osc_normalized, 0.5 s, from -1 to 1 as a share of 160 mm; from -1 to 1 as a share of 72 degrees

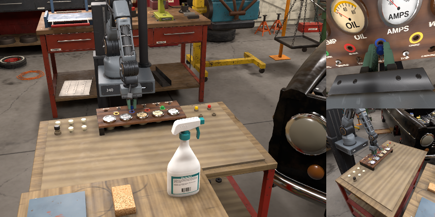R 405 48 97, 1 0 -100, 6 -100 0, 15. Base. Camera 1925 -63 845, -88 15 -45, 17 98 0

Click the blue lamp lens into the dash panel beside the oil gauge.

[0.008, -0.004, -0.041, -0.004, 0.005, 0.000, 0.86, 0.000, 0.000, 0.000]
